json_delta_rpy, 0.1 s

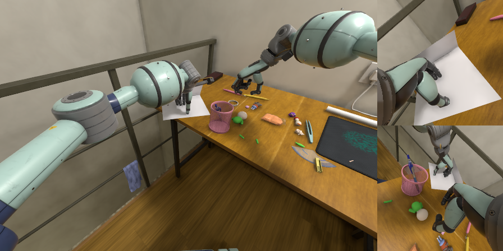R 674 -260 838, -8 -10 -99, 41 90 -12, 16, tips 17 25 106, 17 69 107, 6 43 74, -10 41 66. L 730 -13 755, 1 1 -100, -97 -26 -1, 60, tips 15 -9 124, 21 -84 125, 4 -85 125, -12 -85 122. Camera 132 -4 1124, 78 -3 -63, -4 -100 0

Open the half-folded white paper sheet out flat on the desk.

{"right": {"position": {"x": 1.7, "y": -1.4, "z": -2.7}, "rotation": {"roll": -0.5, "pitch": -0.2, "yaw": -0.2}}, "left": {"position": {"x": -1.7, "y": -6.7, "z": 0.0}, "rotation": {"roll": 0.0, "pitch": 0.0, "yaw": 1.6}}}
